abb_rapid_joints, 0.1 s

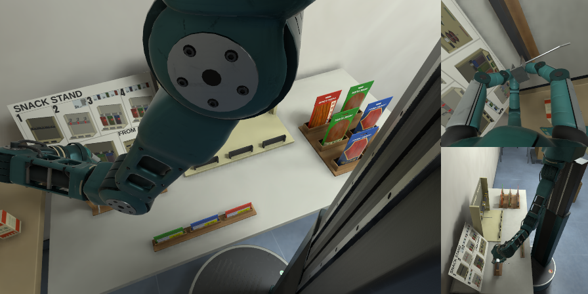R joints -14 25 68 -47 -104 -67, 529 4 127, 16 -14 -98, 22 97 -11, 14, tips 0 -8 150, 27 16 152, -6 3 150. Torso joints 811. Base. Camera -7 175 765, 31 -54 -79, -89 -46 -3
MoveAbsJ [-13.9,25.2,68.4,-46.7,-103.7,-67.4], vmax, fine, tool0;
g_MoveTo 14.1;
Set_thumb [0.0,-8.4,150.2];
Set_index [26.8,15.5,152.3];
Set_middle [-5.8,3.3,150.2];
Set_torso [811.2];
Set_base [0.0,0.0,0.0];

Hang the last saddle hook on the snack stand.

MoveAbsJ [-13.9,25.2,68.6,-46.7,-103.9,-67.5], vmax, fine, tool0;
g_MoveTo 0.0;
Set_thumb [0.0,-2.9,147.2];
Set_index [14.4,8.0,147.8];
Set_middle [3.2,-1.6,144.3];
